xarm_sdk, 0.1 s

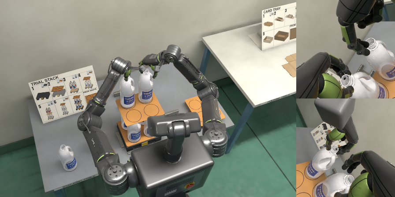R 536 -118 582, 4 2 -100, 82 58 5, 53, tips 15 13 124, 24 80 126, 6 80 125, -10 40 66, -21 39 59. L 584 -17 544, 2 0 -100, -89 46 -2, 20, tips 15 -30 124, 23 -65 125, 6 -65 125, -10 -43 56, -22 -41 51. Base. Camera -391 310 1684, 56 -26 -79, -38 -92 4
right.set_servo_cartesian([535.9, -117.8, 581.9, 177.2, 0.5, 125.3])
right.set_gripper_position(465)
right.move_thumb(15.2, 12.8, 124.0)
right.move_index(23.9, 80.2, 125.5)
right.move_middle(5.9, 80.4, 124.9)
right.move_ring(-9.8, 40.4, 66.0)
right.move_little(-20.9, 39.5, 59.1)
left.set_servo_cartesian([583.9, -17.3, 544.0, -178.8, 0.7, -117.4])
left.set_gripper_position(176)
left.move_thumb(14.6, -30.1, 123.7)
left.move_index(23.5, -64.9, 125.1)
left.move_middle(6.1, -65.0, 125.2)
left.move_ring(-10.1, -43.2, 55.8)
left.move_little(-21.8, -41.5, 50.7)
base.move(0.0, 0.0, 0.0)

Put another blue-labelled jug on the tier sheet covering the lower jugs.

right.set_servo_cartesian([535.7, -117.7, 582.0, 177.2, 0.5, 125.2])
right.set_gripper_position(468)
right.move_thumb(15.3, 12.9, 124.0)
right.move_index(23.9, 80.2, 125.6)
right.move_middle(5.9, 80.8, 124.7)
right.move_ring(-9.8, 40.4, 65.5)
right.move_little(-20.7, 39.5, 59.2)
left.set_servo_cartesian([584.1, -17.5, 541.8, -178.8, 0.7, -117.4])
left.set_gripper_position(45)
left.move_thumb(15.7, -45.1, 119.7)
left.move_index(22.1, -56.1, 122.1)
left.move_middle(6.0, -57.8, 122.8)
left.move_ring(-10.2, -43.5, 55.6)
left.move_little(-21.4, -41.5, 50.7)
base.move(-0.1, 0.0, 0.0)
